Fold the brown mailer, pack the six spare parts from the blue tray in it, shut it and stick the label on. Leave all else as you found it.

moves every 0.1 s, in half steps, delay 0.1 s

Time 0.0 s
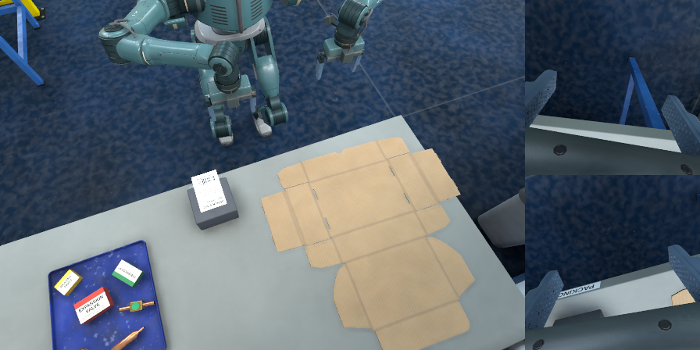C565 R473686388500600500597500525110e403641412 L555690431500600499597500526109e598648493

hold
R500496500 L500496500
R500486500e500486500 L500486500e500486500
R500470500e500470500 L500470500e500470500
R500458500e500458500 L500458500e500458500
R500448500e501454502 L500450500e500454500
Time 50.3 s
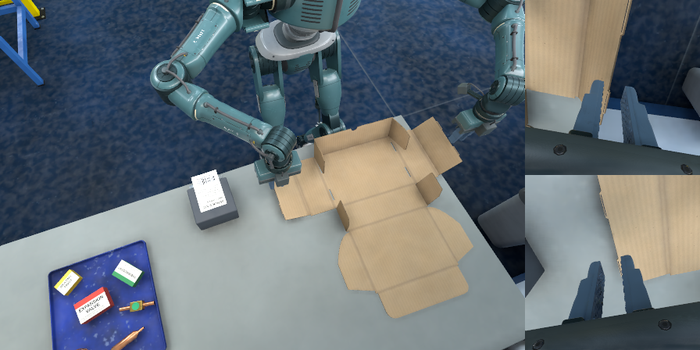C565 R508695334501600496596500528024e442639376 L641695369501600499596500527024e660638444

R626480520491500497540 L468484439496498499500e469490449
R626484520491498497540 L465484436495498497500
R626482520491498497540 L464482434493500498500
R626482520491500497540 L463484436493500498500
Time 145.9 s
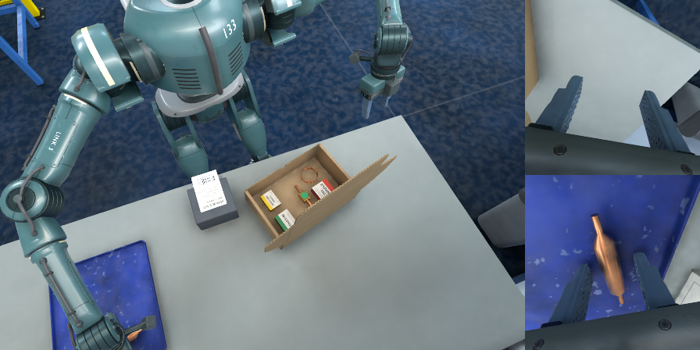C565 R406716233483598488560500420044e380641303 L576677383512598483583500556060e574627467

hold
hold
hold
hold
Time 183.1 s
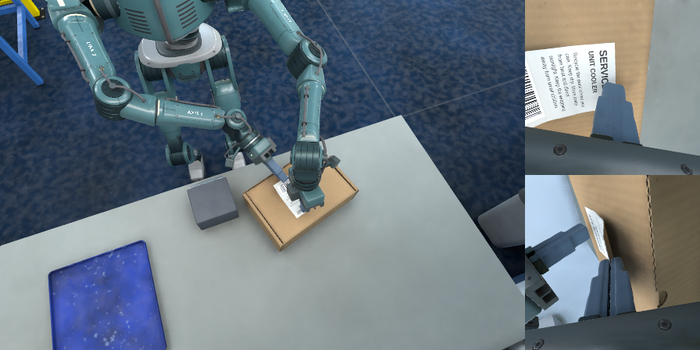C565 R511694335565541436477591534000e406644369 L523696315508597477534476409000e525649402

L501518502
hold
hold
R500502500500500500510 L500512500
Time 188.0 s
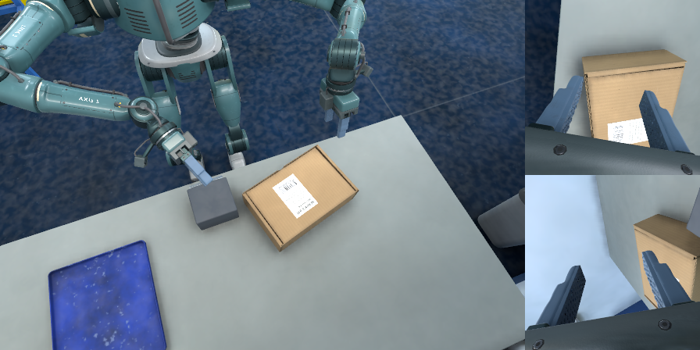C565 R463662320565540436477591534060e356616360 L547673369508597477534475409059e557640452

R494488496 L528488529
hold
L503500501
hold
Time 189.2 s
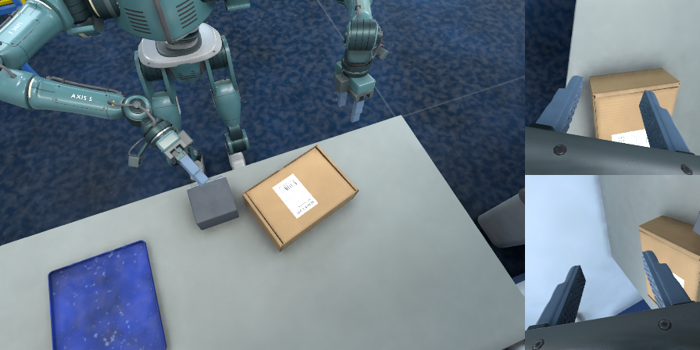C565 R461659319565540436477591534060e355614361 L554670376508597477534476409059e558636461

done
